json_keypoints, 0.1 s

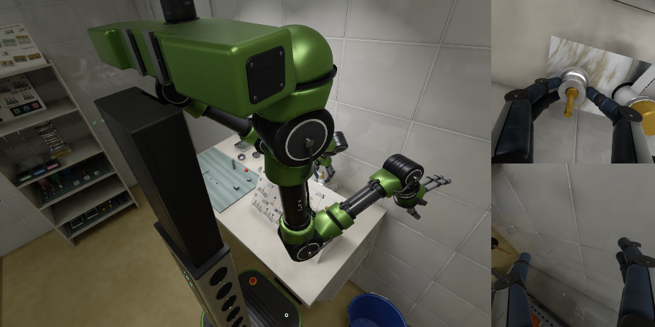R 539 -437 294, 78 -37 -50, 51 -9 86, 126, tips 0 -75 146, 12 74 147, -12 74 147. L 596 -11 103, 1 -9 -100, -14 99 -9, 34, tips 0 26 145, 12 -25 147, -12 -25 146. Base. Camera -224 -472 939, 48 63 -61, 73 -67 -12
{"right": {"points": [445.3, -392.4, 354.4, 501.8, -430.2, 231.4, 576.3, -443.2, 356.4], "thumb": [0.0, -74.9, 145.6], "index": [11.5, 73.7, 146.7], "middle": [-11.5, 73.7, 146.7]}, "left": {"points": [594.9, 0.2, 222.9, 592.2, 15.4, 100.9, 599.6, -37.4, 106.0], "thumb": [0.0, 25.7, 144.7], "index": [11.5, -24.9, 146.5], "middle": [-11.5, -24.9, 146.3]}, "base": [0.0, 0.0, 0.000]}

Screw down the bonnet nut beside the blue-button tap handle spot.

{"right": {"points": [445.3, -392.2, 354.3, 501.8, -430.1, 231.4, 576.3, -443.0, 356.4], "thumb": [0.0, -74.8, 145.6], "index": [11.5, 73.6, 146.8], "middle": [-11.5, 73.6, 146.8]}, "left": {"points": [602.3, -0.6, 223.1, 605.9, 6.4, 101.8, 588.0, -27.8, 105.5], "thumb": [0.0, 14.3, 141.3], "index": [11.5, -15.7, 144.0], "middle": [-11.5, -15.6, 143.8]}}
